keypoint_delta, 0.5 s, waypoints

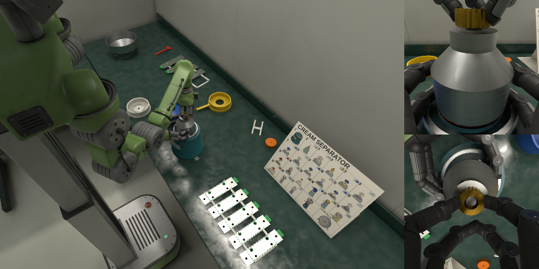R -87 882 860, 0 100 1, 9 -1 100, 20, tips 18 -18 145, 18 18 145, -18 5 148, -18 0 143. L -110 961 859, 89 10 44, 44 0 -90, 78, tips 18 47 147, 18 -46 147, -18 -46 147, -18 47 147. Base. Camera 1919, -2 77 64, 100 2 0

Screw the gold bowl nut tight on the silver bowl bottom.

R498500493493500517508501482t500523489i500465480m500460471r500531478 L500500500493500513506500486t500481498i500530495m500531495r500468495 B500500500
